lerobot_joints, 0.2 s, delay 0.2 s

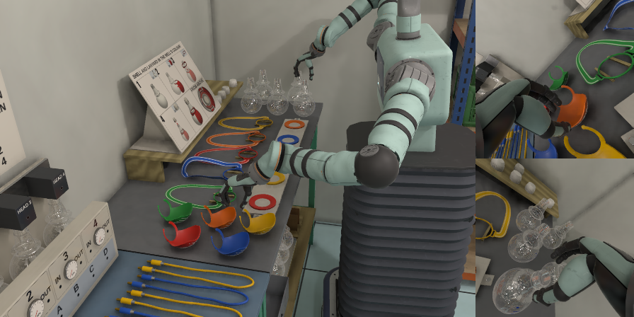R joints 53 124 -78 132 62 -48 103, 340 -502 977, 0 0 -100, 81 -59 0, 59, tips 13 4 105, 20 75 106, 5 75 105. L joints 30 76 -45 115 41 -56 81, 492 331 880, 17 0 -98, -98 1 -17, 28, tips 13 -19 105, 20 -60 105, 5 -60 106. Torso joints 267. Base. Camera 270 1400 1596, 17 -87 -47, -98 -17 -5
{"right_j1.pos": 53.1, "right_j2.pos": 124.5, "right_j3.pos": -77.8, "right_j4.pos": 131.5, "right_j5.pos": 61.5, "right_j6.pos": -48.5, "right_j7.pos": 102.9, "right_grip.pos": 73, "right_thumb_x.pos": 12.6, "right_thumb_y.pos": 3.6, "right_thumb_z.pos": 104.8, "right_index_x.pos": 20.1, "right_index_y.pos": 74.6, "right_index_z.pos": 105.5, "right_middle_x.pos": 5.4, "right_middle_y.pos": 75.0, "right_middle_z.pos": 105.4, "left_j1.pos": 30.4, "left_j2.pos": 76.2, "left_j3.pos": -45.0, "left_j4.pos": 115.5, "left_j5.pos": 41.5, "left_j6.pos": -55.7, "left_j7.pos": 80.5, "left_grip.pos": 35, "left_thumb_x.pos": 12.6, "left_thumb_y.pos": -18.7, "left_thumb_z.pos": 104.8, "left_index_x.pos": 20.0, "left_index_y.pos": -59.9, "left_index_z.pos": 105.0, "left_middle_x.pos": 5.1, "left_middle_y.pos": -59.8, "left_middle_z.pos": 105.6, "t1.pos": 266.6, "forward.pos": 0.0, "left.pos": 0.0, "turn_left.pos": 0.0}

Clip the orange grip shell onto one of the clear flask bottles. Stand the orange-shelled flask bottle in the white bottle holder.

{"right_j1.pos": 51.2, "right_j2.pos": 120.2, "right_j3.pos": -80.9, "right_j4.pos": 129.8, "right_j5.pos": 53.0, "right_j6.pos": -47.6, "right_j7.pos": 109.1, "right_grip.pos": 73, "right_thumb_x.pos": 13.0, "right_thumb_y.pos": 2.9, "right_thumb_z.pos": 104.3, "right_index_x.pos": 20.1, "right_index_y.pos": 74.4, "right_index_z.pos": 105.6, "right_middle_x.pos": 5.5, "right_middle_y.pos": 74.5, "right_middle_z.pos": 105.4, "left_j1.pos": 29.2, "left_j2.pos": 72.6, "left_j3.pos": -46.1, "left_j4.pos": 111.1, "left_j5.pos": 37.6, "left_j6.pos": -52.5, "left_j7.pos": 78.7, "left_grip.pos": 35, "left_thumb_x.pos": 12.8, "left_thumb_y.pos": -19.1, "left_thumb_z.pos": 105.2, "left_index_x.pos": 20.0, "left_index_y.pos": -60.1, "left_index_z.pos": 105.1, "left_middle_x.pos": 5.0, "left_middle_y.pos": -59.1, "left_middle_z.pos": 104.8, "t1.pos": 266.6, "forward.pos": 0.0, "left.pos": 0.0, "turn_left.pos": 0.0}
